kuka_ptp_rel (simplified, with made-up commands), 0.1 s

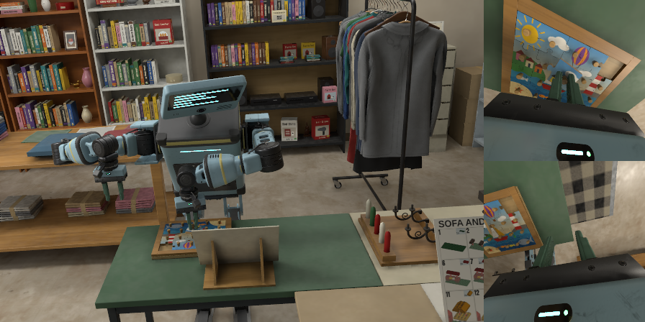R joints 131 66 -78 121 -76 105 -123, 418 -311 211, -1 -1 -100, 2 -100 0, 42. L joints 129 10 -99 99 -85 82 -80, 448 -22 85, 0 1 -100, 20 -98 -1, 11. Torso joints 330. Base. Camera 1976 233 962, -93 -3 -38, -1 100 -6

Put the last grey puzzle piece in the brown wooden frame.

L: PTP_REL {A1 -0.45, A2 -4.35, A3 0.28, A4 -6.35, A5 0.54, A6 0.76, A7 0.54}
L: GRIP(0.0)
